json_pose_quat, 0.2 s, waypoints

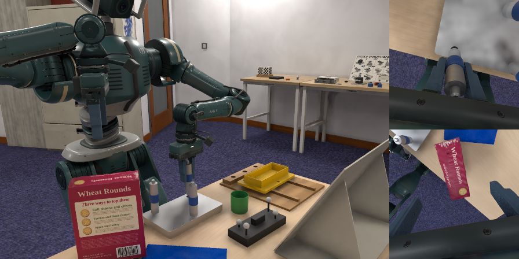R 351 -251 1072, 0 0 -100, 80 -60 0, 110. L 303 72 828, 0 0 -100, 0 -100 0, 27. Base. Camera 992 -625 1249, -66 70 -26, 73 68 -3
{"right": {"position": [0.351, -0.251, 1.072], "rotation": [0.001, -0.895, -0.446, 0.000], "gripper": 0.110}, "left": {"position": [0.303, 0.072, 0.828], "rotation": [0.000, -1.000, 0.000, 0.000], "gripper": 0.027}, "base": [0.000, 0.000, 0.000]}

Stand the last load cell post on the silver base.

{"right": {"position": [0.351, -0.252, 1.072]}, "left": {"position": [0.303, 0.072, 0.820], "gripper": 0.000}, "base": [-0.001, 0.000, 0.000]}
